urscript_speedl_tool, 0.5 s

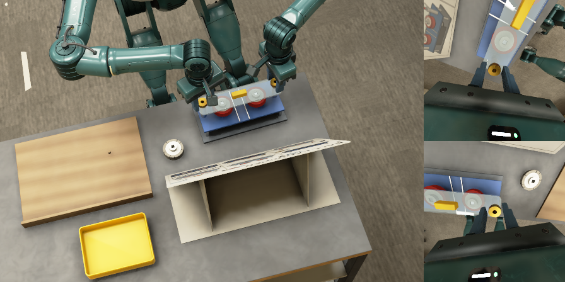R -85 1414 858, 1 100 0, -82 0 -57, 34. L 106 1414 915, 0 100 0, -45 0 89, 34. Base. Camera 1533, -4 88 46, 100 4 0

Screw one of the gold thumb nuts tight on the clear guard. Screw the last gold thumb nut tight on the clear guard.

speedl(in_tool([0.000, 0.000, -0.001, 0.01, 0.00, -1.02]), a=5) # right
rq_move(207) # right
speedl(in_tool([0.001, 0.000, 0.000, 0.00, 0.00, -0.01]), a=5) # left
rq_move(208) # left
set_base([0.000, 0.000, 0.000])
